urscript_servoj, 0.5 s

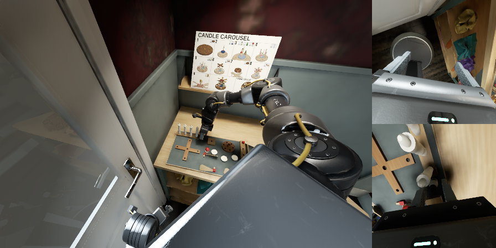R joints 68 60 -100 84 -53 -6 -102, 487 -479 51, 11 8 -99, 56 -83 -1, 38. L joints -5 5 -55 122 0 -100 60, 253 -19 60, 13 -22 -97, 7 -97 23, 110. Torso joints 902. Base. Head -38 47. Camera 114 -50 748, 54 -42 -73, -62 -79 0
servoj([1.1909, 1.0496, -1.7457, 1.4696, -0.9167, -0.1021, -1.7806]) # right
rq_move(168) # right
servoj([-0.0855, 0.0854, -0.9576, 2.1268, -0.0056, -1.7482, 1.0522]) # left
rq_move(0) # left
set_torso([0.902])
set_base([0.000, 0.000, 0.0000])
set_head([-0.6644, 0.8138])

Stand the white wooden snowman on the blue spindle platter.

servoj([1.1497, 1.0263, -1.7512, 1.4253, -0.8696, -0.1017, -1.8017]) # right
set_base([0.000, 0.000, -0.0003])
